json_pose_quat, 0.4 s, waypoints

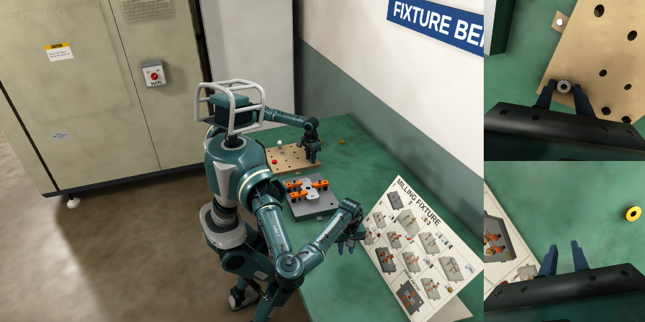R 271 -429 66, -1 0 -100, -95 32 1, 27. L 483 171 34, 0 0 -100, -7 100 0, 36. Base. Camera -285 -1101 1085, 24 78 -57, 93 -36 -11
{"right": {"position": [0.271, -0.429, 0.066], "rotation": [0.002, 0.582, -0.813, -0.002], "gripper": 0.027}, "left": {"position": [0.483, 0.171, 0.034], "rotation": [0.002, -0.037, 0.999, 0.000], "gripper": 0.036}, "base": [0.000, 0.000, 0.000]}

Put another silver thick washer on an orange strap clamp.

{"left": {"gripper": 0.000}}
